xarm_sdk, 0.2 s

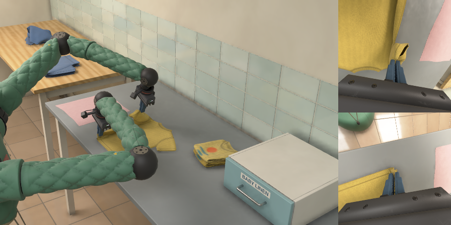R 548 285 41, -10 32 -94, -28 90 33, 5. L 773 356 103, -10 32 -94, -28 90 34, 2. Base. Camera 363 -1455 1020, 26 85 -45, 96 -29 1
right.set_servo_cartesian([548.2, 285.1, 40.9, 160.4, 0.1, -162.6])
right.set_gripper_position(35)
left.set_servo_cartesian([772.7, 356.2, 102.6, 160.3, 0.3, -162.5])
left.set_gripper_position(18)
base.move(0.0, 0.0, 0.0)

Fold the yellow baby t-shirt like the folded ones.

right.set_servo_cartesian([549.5, 279.8, 40.6, 158.1, 0.3, -162.7])
right.set_gripper_position(44)
left.set_servo_cartesian([777.8, 339.8, 101.1, 157.9, 0.3, -162.5])
left.set_gripper_position(43)
